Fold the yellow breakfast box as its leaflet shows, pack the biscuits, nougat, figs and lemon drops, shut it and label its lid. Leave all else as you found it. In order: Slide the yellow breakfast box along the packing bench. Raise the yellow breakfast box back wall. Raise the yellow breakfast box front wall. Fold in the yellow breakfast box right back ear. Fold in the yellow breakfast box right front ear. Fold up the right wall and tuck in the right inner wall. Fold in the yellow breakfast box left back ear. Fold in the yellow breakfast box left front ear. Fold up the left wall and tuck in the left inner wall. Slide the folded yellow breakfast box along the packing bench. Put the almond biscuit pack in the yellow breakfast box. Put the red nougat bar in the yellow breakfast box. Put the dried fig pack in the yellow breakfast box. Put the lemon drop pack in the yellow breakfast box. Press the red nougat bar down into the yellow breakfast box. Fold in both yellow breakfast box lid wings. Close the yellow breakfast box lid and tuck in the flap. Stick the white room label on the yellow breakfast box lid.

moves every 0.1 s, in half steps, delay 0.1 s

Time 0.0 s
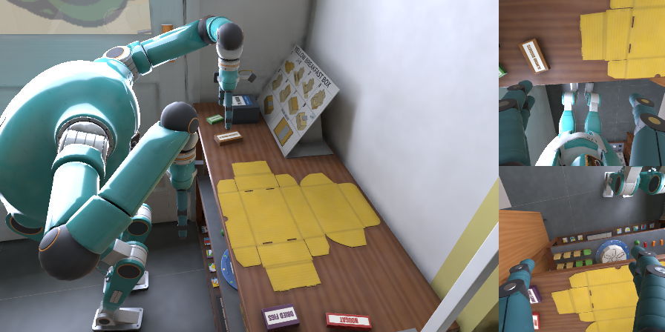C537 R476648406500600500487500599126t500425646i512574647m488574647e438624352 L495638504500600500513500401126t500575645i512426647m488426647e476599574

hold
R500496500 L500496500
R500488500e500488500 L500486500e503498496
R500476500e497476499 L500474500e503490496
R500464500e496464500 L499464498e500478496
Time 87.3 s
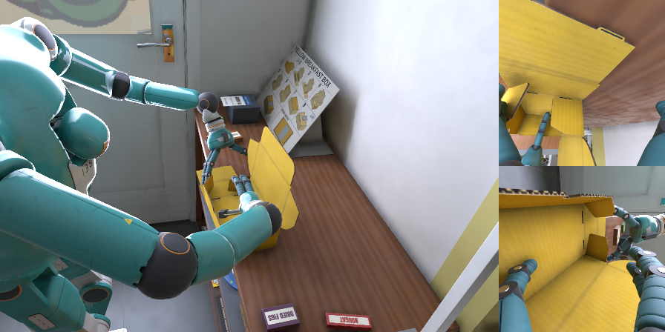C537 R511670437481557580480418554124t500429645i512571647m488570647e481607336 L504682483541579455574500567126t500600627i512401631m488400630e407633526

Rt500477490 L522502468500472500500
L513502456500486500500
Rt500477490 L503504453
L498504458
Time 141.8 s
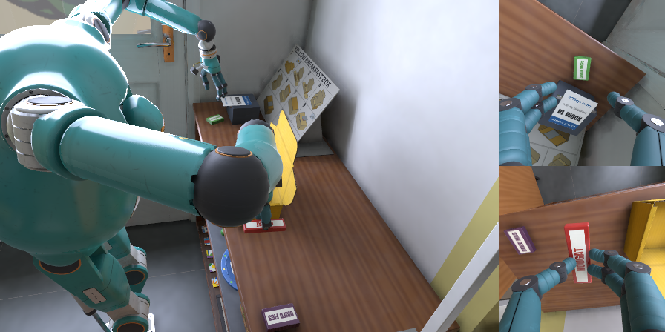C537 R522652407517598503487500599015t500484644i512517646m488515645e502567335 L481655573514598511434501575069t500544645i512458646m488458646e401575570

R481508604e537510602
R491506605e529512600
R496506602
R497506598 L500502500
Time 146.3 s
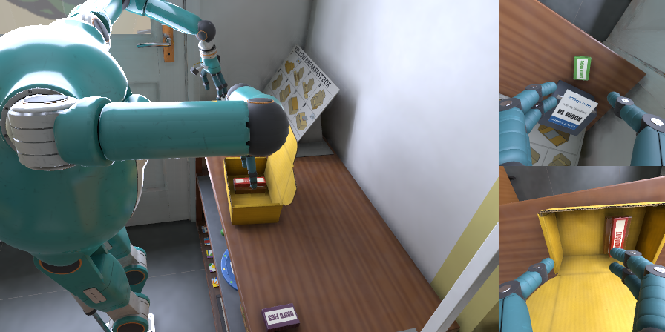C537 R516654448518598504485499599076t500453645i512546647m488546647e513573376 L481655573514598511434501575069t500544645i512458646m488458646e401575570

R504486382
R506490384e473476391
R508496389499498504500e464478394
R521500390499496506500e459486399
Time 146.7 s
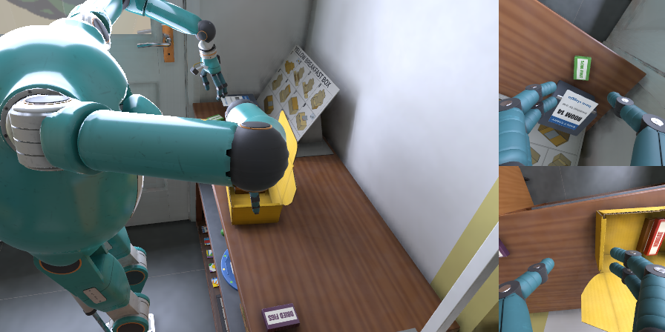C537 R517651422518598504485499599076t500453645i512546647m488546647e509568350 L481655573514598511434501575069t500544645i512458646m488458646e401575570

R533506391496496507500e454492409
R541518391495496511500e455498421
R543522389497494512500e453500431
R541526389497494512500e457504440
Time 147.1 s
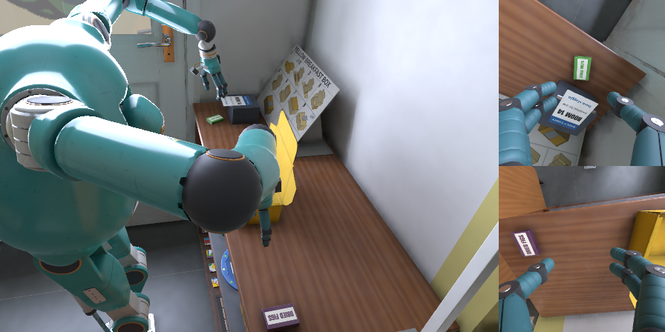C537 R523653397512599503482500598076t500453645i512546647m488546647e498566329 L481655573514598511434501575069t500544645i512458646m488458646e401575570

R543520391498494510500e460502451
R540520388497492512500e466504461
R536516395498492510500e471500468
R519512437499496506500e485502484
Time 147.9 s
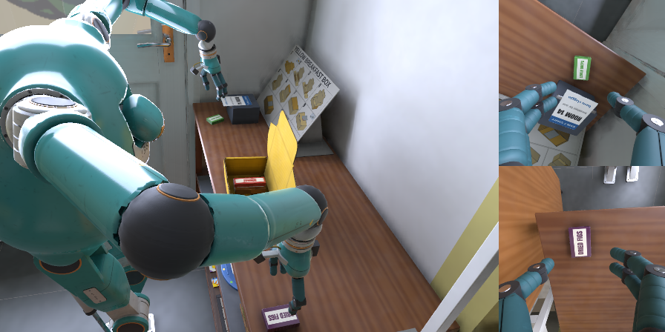C537 R534659364500600501476499597076t500453645i512546647m488546647e487567316 L481655573514598511434501575069t500544645i512458646m488458646e401575570

R500546498
R503584495498498500500
R501590496
R500578498498500500500
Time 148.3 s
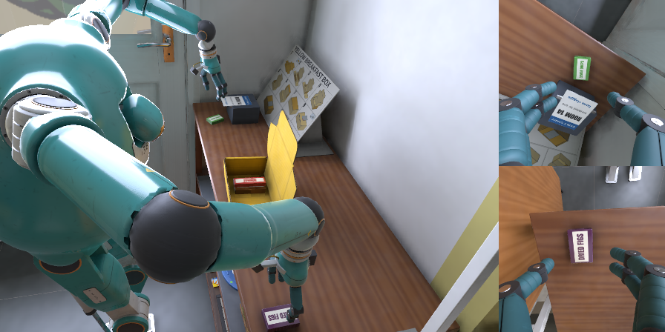C537 R534669364500600500475500597076t500453645i512546647m488546647e490571317 L481655573514598511434501575069t500544645i512458646m488458646e401575570

R502564499
R502554500
R501532502
R500510500
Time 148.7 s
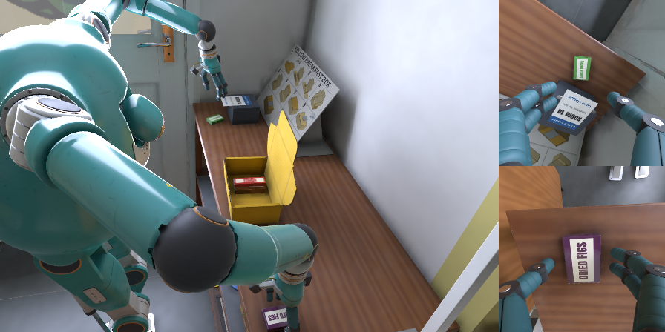C537 R534684363500600499475501597076t500453645i512546647m488546647e494580321 L481655573514598511434501575069t500544645i512458646m488458646e401575570

hold
hold
Rt500509500i500492500m500492500
Rt500512500i500488500m500488500
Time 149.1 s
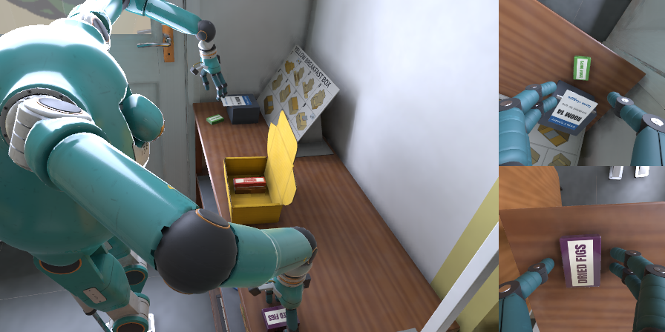C537 R535685364500600500475500597076t500453645i512546647m488546647e494581321 L481655573514598511434501575069t500544645i512458646m488458646e401575570

Rt500512500i500488500m500488500
Rt500512500i500488500m500488500
Rt500501500i500497500m500497500
Rt500504500i500496500m500496500
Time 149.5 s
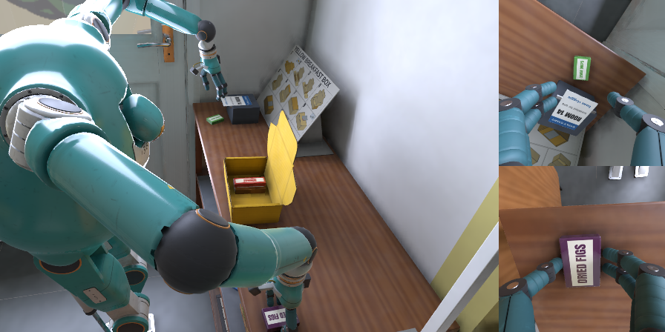C537 R535685364500600500475500597050t500467645i512534647m488535647e494581321 L481655573514598511434501575069t500544645i512458646m488458646e401575570

Rt500510498i500492499m500492499
Rt500517496i500487498m500487498
hold
Rt500514496i500486497m500486497
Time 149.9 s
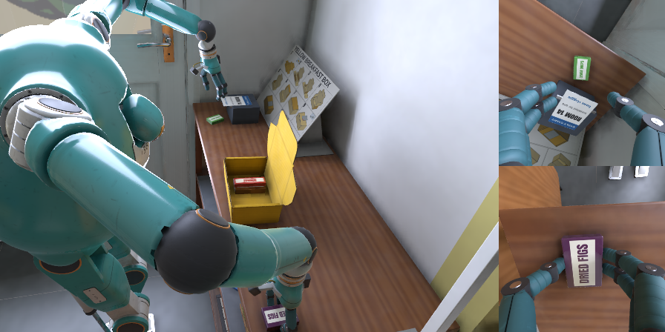C537 R535685364500600500475500597045t500471645i512533646m488533646e494581321 L481655573514598511434501575069t500544645i512458646m488458646e401575570

hold
hold
hold
hold
R499478498e499480498
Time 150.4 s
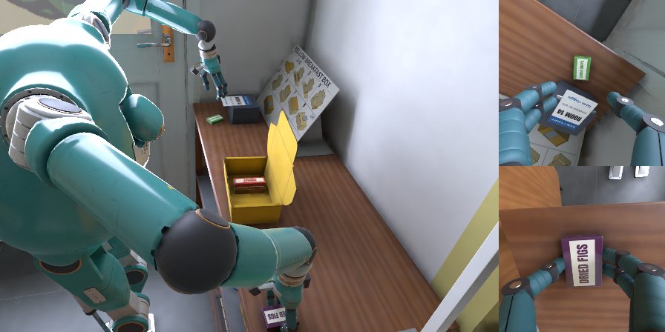C537 R535685364500600500475500597045t500471645i512532646m488532646e494581321 L481655573514598511434501575069t500544645i512458646m488458646e401575570

R499434498
R502398500
R501388504
R495402521
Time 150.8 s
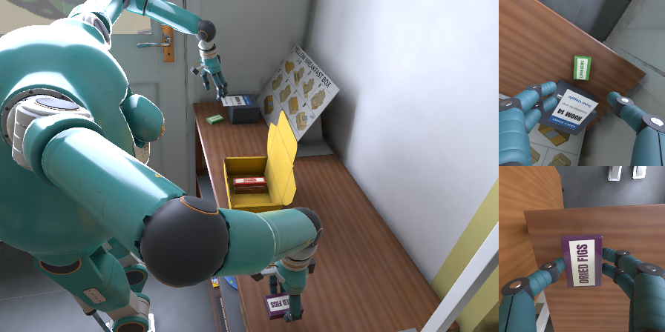C537 R535669363501600499475501597045t500470645i512532646m488532646e491573318 L481655573514598511434501575069t500544645i512458646m488458646e401575570

R484424548500502502500
R474452574500506502500e519478525
R467480593500508500500e535488543
R464494605500508500500
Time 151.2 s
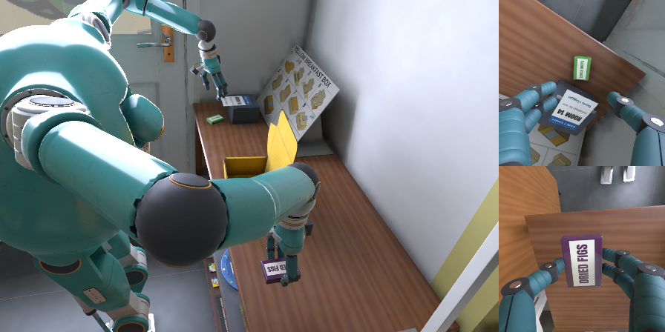C537 R530655376500600499478501598045t500470645i512532646m488532646e491566319 L481655573514598511434501575069t500544645i512458646m488458646e401575570

R465496603500506502500
R467498601500506502500
R472500600502506500500
R481500602502506500500
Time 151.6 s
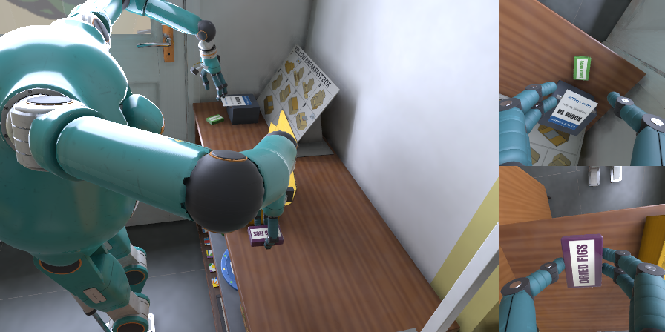C537 R523654399500600499483501599045t500470645i512532646m488532646e500567332 L481655573514598511434501575069t500544645i512458646m488458646e401575570

R491502607e541508592
R495508612e537510602
R495510612e529516602
R496510610e521520602
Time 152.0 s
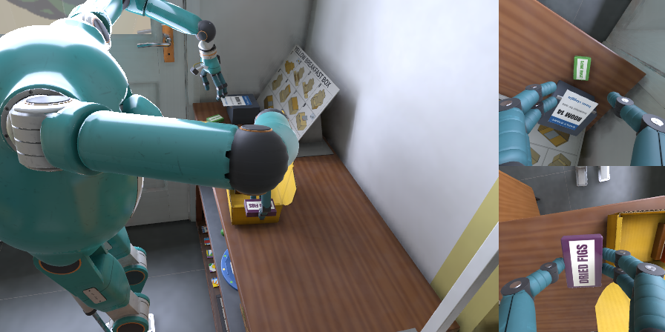C537 R521655423499600499485501599045t500470645i512532646m488532646e510569352 L481655573513598511434501575069t500544645i512458646m488458646e402575570

R495514606e513522600
R495514604e507522598
R499512607
R499508582
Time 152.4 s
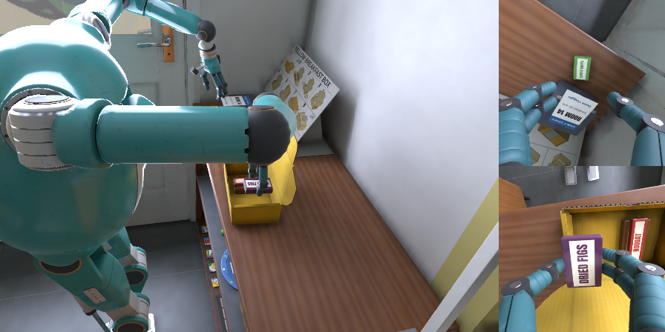C537 R521658447499600499485501599045t500470645i512532646m488532646e513574374 L481655573513598511434501575069t500544645i512458646m488458646e401575570

R499502539
hold
hold
hold
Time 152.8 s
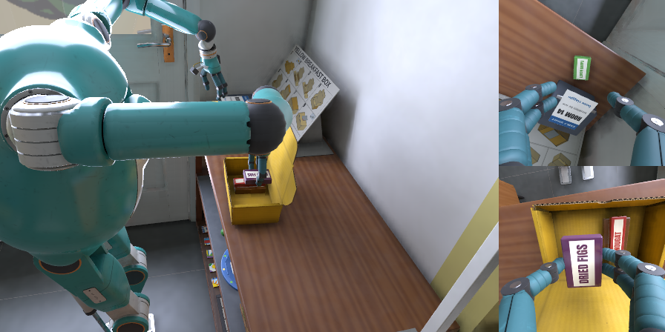C537 R521659455500600499485500599045t500470645i512532646m488532646e512577385 L481655573514598511434501575069t500544645i512458646m488458646e401575570

hold
hold
R500498498
hold
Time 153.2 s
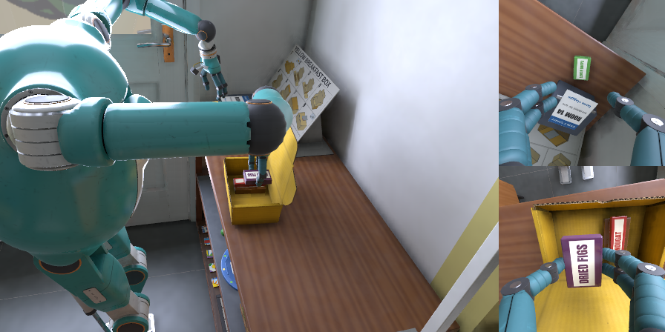C537 R521659455500600500485500599045t500470645i512532646m488532646e512577384 L481655573514598511434501575069t500544645i512458646m488458646e401575570

hold
hold
R500546502500500498500
R498588501
R496598501e496556517
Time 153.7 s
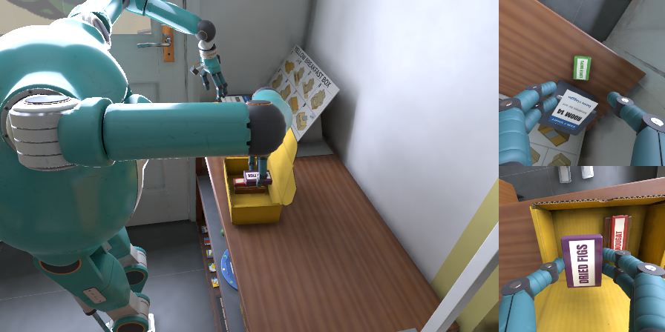C537 R521662454500600500485500599045t500470645i512532646m488532646e512579385 L481655573514598511434501575069t500544645i512458646m488458646e401575570

R500580502e494544517
R498566500
R496550499
R498526500
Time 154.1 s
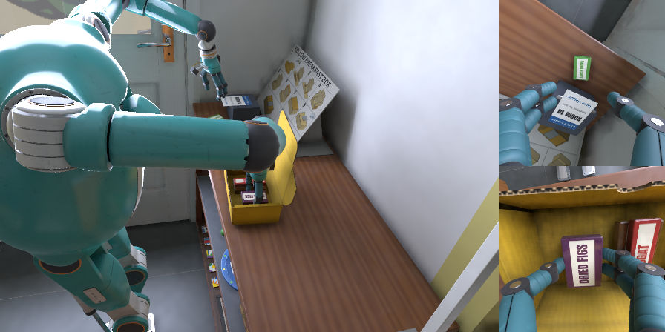C537 R520681455500600500485500599045t500470645i512532646m488532646e511590388 L481655573514598511434501575069t500544645i512458646m488458646e401575570

hold
hold
hold
Rt500511498i500491499m500491499
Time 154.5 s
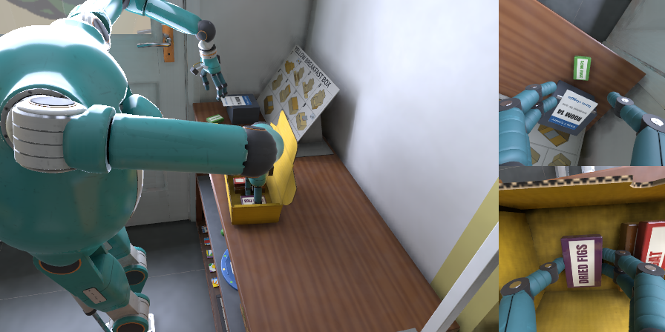C537 R520684455500600500485500599045t500470645i512532646m488532646e511592388 L481655573514598511434501575069t500544645i512458646m488458646e401575570

Rt500504500i500497500m500497500
Rt500499500i500501500m500501500
Rt500498500i500502500m500502500
Rt500497500i500504500m500504500
Rt500496500i500505500m500505500
Rt500492500i500508500m500508500
